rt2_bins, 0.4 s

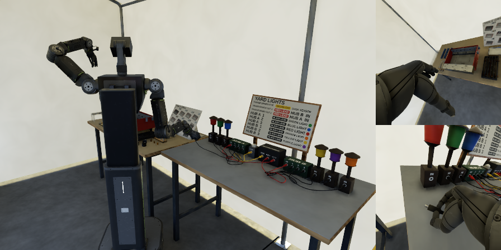R 375 -498 865, 47 -8 -88, -14 -99 1, 3, tips 15 27 91, 15 47 92, 6 38 53, -8 36 47, -18 35 43. L 480 305 1461, 0 0 -100, -100 0 0, 81, tips 13 10 103, 18 -89 104, 3 -90 105, -11 -90 102, -24 -88 86. Base. Camera -1594 -352 1570, 96 -4 -28, -4 -100 0

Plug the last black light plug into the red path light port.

0 127 117 127 127 130 88 255 128 128 128 128 128 128 128 128 128 128 128 128 128 128 128 128 128 128 128 128 128 0 128 128 128 128 128 128 128 128 128 128 128 128 128 128 128 128 128 128
